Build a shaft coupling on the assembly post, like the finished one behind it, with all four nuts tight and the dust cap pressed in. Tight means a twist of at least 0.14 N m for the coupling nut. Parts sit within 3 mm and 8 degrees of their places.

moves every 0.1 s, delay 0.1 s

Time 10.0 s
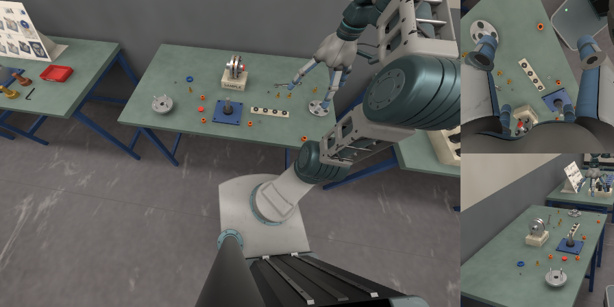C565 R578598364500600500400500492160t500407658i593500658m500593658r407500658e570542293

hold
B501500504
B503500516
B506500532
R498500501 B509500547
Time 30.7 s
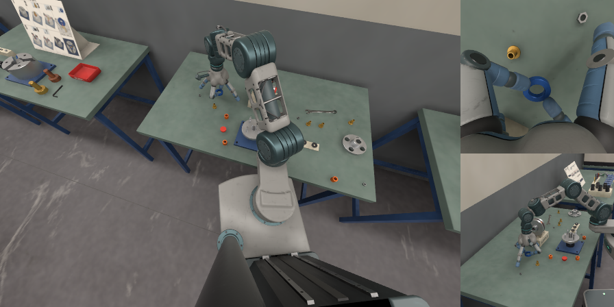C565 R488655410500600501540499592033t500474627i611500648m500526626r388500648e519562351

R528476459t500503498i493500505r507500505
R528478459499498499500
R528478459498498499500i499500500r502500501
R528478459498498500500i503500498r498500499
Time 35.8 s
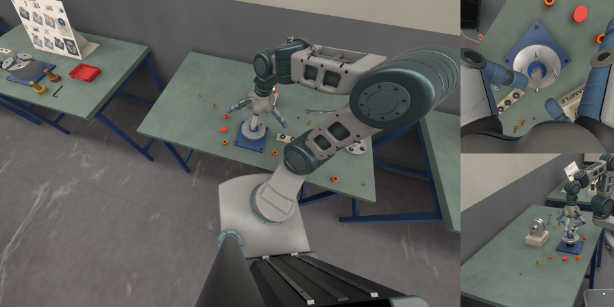C565 R528634352500600500531500595042t500469628i624500638m500530627r376500638e565542296

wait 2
Rt500498504i499500501m500502504r501500501
Rt500486518i492500507m500515519r508500507
Rt500467528i481500514m500538530r519500514
Rt500449525i474500517m500551526r526500517
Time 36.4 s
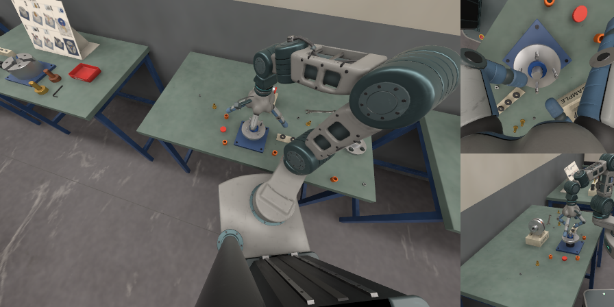C565 R528634352500600500531500595049t500465634i622500640m500534633r378500640e565542296

Rt500453512i476500513m500545514r523500513
hold
Rt500488498m500516498r507500503
hold
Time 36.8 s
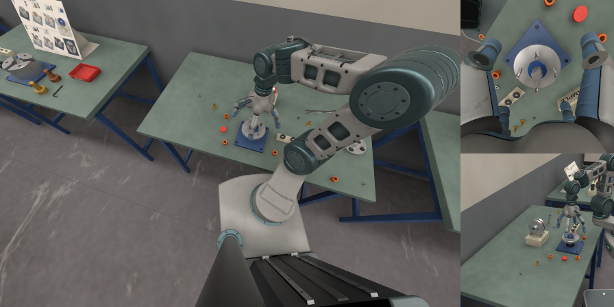C565 R528634352500600500531500595156t500410658i596500656m500586659r404500656e565542296

Rm500505499
R497496504t500512500i487500500m500489500r513500500
R491490509
R481489518t500511500i488500500r511500500
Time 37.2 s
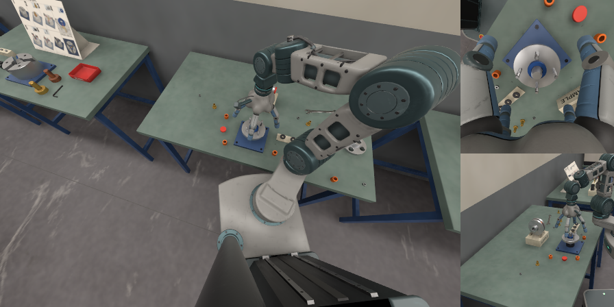C565 R527633352500600500531500595160t500409658i591500658m500591658r408500658e565542297

R470494528t500511499i489500499m500490499r511500499e478500531
R463500536t500511500i488500500m500490499r511500500
R461505538t500511500i488500500m500489500r511500500
R460508538t500512500i487500500m500489500r512500500
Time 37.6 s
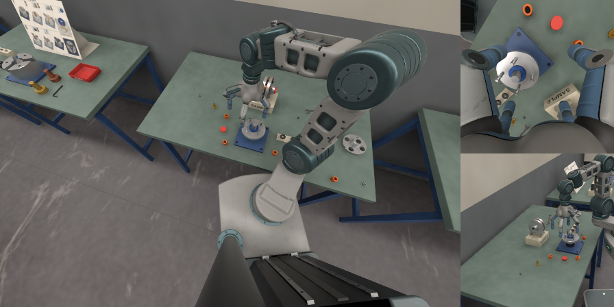C565 R516630363500600499531501595131t500426657i575500657m500576658r424500658e556542308

R460510538t500512500i488500500m500488500r512500500
R461511538t500512500i488500500m500489500r512500500
R461513537t500512500i488500500m500489500r512500500
R462517536t500512500i488500500m500488500r512500500
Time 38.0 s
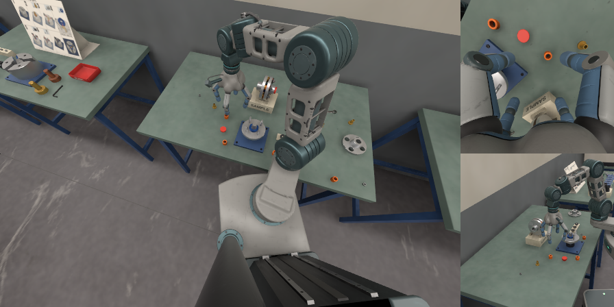C565 R497635381500600499531501595100t500442658i559500657m500561658r439500658e536548329

R463520536t500512500i488500500m500488500r512500500
R466525533t500512500i488500500m500488500r512500500
R470532528t500512500i488500500m500488500r512500500
R479533520t500512500i488500500m500488500r512500500
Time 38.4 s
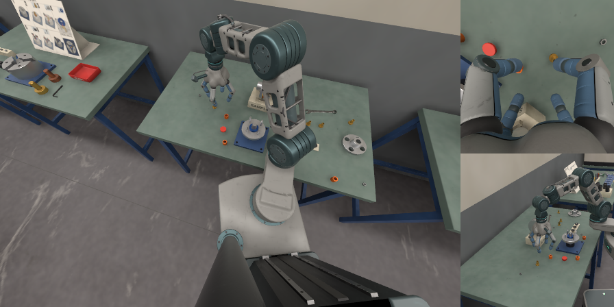C565 R484642394500600498531501595075t500455658i547500658m500550658r451500658e525555340

R488529512t500512500i488500500m500487500r513500500
R496519505t500512500i488500500m500487500r513500500
R499509501t500508500i488500500m500487500r513500500
Rt500506500i495500500m500488500r511500500
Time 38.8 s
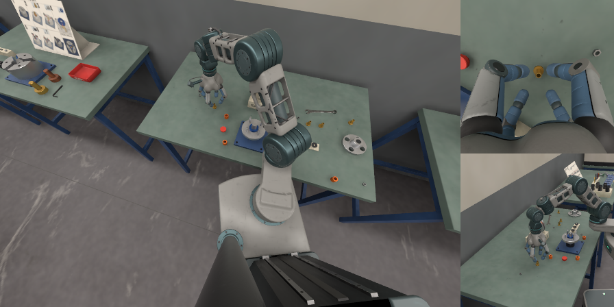C565 R478654400500600499531501595046t500470658i533500658m500535658r466500658e517562347

Ri495500500m500494500r506500500
Rt500502499i498500499m500498499r502500499
R501504500t500505498i492500497m500494497r506500497
R500512501t500504500i495500500m500495500r505500500
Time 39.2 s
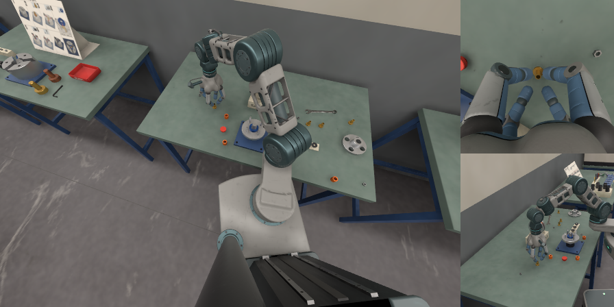C565 R478655400500600500531500595030t500476658i526500657m500525658r475500658e517562347

R500517501
R500517501i498500501
R500511500t500503499i497500499m500496499r503500499
R501505500t500499500i499500500m500499500r500500499
